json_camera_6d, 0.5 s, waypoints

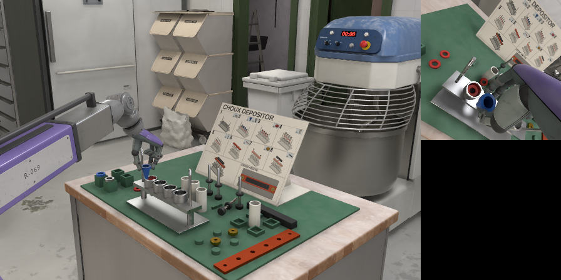R -203 81 1372, -8 97 22, 74 -10 67, 27, tips 16 25 122, 24 68 123, 7 68 123, -8 29 64, -18 31 57. Base. Camera 1550, 0 -95 -30
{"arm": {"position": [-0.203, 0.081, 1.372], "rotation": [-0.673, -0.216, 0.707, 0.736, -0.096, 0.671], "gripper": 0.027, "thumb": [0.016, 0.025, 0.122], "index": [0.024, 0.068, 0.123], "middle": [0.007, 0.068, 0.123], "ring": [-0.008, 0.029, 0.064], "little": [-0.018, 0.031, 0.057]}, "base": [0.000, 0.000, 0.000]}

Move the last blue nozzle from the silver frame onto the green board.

{"arm": {"position": [-0.292, 0.065, 1.427], "rotation": [-0.766, -0.191, 0.613, 0.641, -0.169, 0.749], "gripper": 0.012, "thumb": [0.017, 0.043, 0.117], "index": [0.023, 0.060, 0.121], "middle": [0.005, 0.059, 0.120], "ring": [-0.009, 0.029, 0.063], "little": [-0.017, 0.031, 0.058]}, "base": [0.000, 0.000, 0.000]}
